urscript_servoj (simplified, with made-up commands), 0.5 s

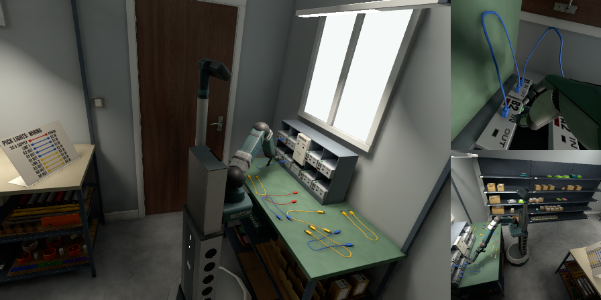R joints -34 53 85 -28 -69, 711 407 111, 87 -9 -48, 14 99 6, 15, tips 15 26 125, 15 68 125, 6 43 73. Torso joints 637. Base. Camera -515 -910 918, 44 79 -41, 89 -45 10
servoj([-0.5928, 0.9207, 1.4870, -0.4806, -1.1995])
rq_move(215)
set_thumb([0.015, 0.026, 0.125])
set_index([0.015, 0.068, 0.125])
set_middle([0.006, 0.043, 0.073])
set_torso([0.637])
set_base([0.000, 0.000, 0.0000])

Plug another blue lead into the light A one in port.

servoj([-0.5976, 0.9009, 1.5098, -0.4829, -1.1997])
set_thumb([0.015, 0.025, 0.124])
set_base([0.000, 0.000, 0.0001])
